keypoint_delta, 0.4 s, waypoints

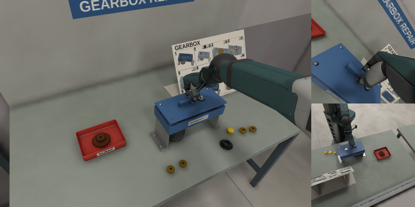R 145 513 574, 8 100 4, -44 0 90, 3, tips 15 33 124, 16 57 125, 6 45 62. Base. Camera 699, 2 69 73, 100 -3 0

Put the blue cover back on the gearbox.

R499506499498500504502500495t501512496i502488496m500500500 B500500500
